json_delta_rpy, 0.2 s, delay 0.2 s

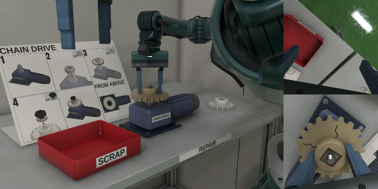R 374 -163 974, 0 0 -100, 94 34 0, 51. L 348 229 1153, 0 0 -100, 0 100 0, 110. Base. Camera 75 676 1183, 35 -90 -25, -93 -36 -1

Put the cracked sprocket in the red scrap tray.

{"right": {"position": {"x": -0.1, "y": -0.1, "z": 3.5}, "grip": 0.38}}
